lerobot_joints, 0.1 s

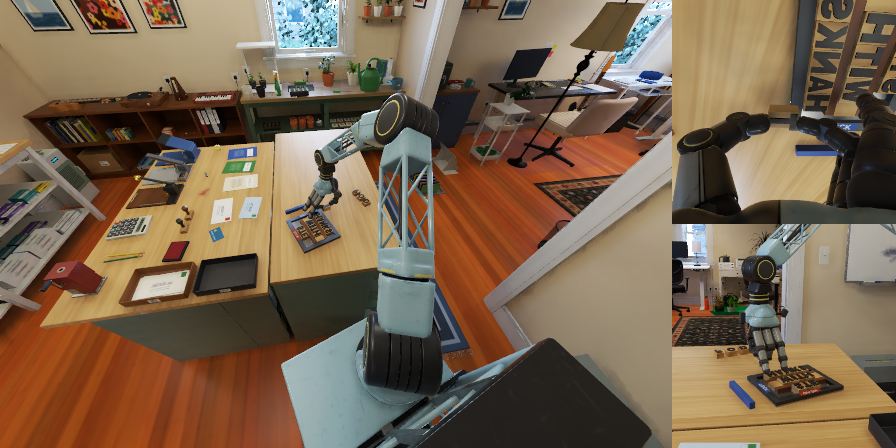R joints 35 53 33 88 -31 50 -85, 789 -170 63, 0 5 -100, -5 100 5, 32, tips 0 -29 158, 30 101 173, 0 26 160, -30 104 173. Torso joints 555. Camera 11 167 846, 60 -31 -74, -45 -89 0
{"j1.pos": 35.4, "j2.pos": 52.8, "j3.pos": 33.0, "j4.pos": 87.7, "j5.pos": -30.8, "j6.pos": 49.8, "j7.pos": -85.3, "grip.pos": 21, "thumb_x.pos": 0.0, "thumb_y.pos": -29.2, "thumb_z.pos": 157.9, "index_x.pos": 30.3, "index_y.pos": 100.9, "index_z.pos": 173.3, "middle_x.pos": 0.0, "middle_y.pos": 25.8, "middle_z.pos": 160.1, "ring_x.pos": -30.3, "ring_y.pos": 103.9, "ring_z.pos": 172.8, "t1.pos": 555.4}

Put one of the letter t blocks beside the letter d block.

{"j1.pos": 39.3, "j2.pos": 52.7, "j3.pos": 32.9, "j4.pos": 87.9, "j5.pos": -30.7, "j6.pos": 49.9, "j7.pos": -89.1, "grip.pos": 11, "thumb_x.pos": 0.0, "thumb_y.pos": -26.3, "thumb_z.pos": 156.7, "index_x.pos": 30.3, "index_y.pos": 100.5, "index_z.pos": 173.5, "middle_x.pos": 0.0, "middle_y.pos": 20.1, "middle_z.pos": 158.0, "ring_x.pos": -30.3, "ring_y.pos": 109.6, "ring_z.pos": 168.2, "t1.pos": 555.4}
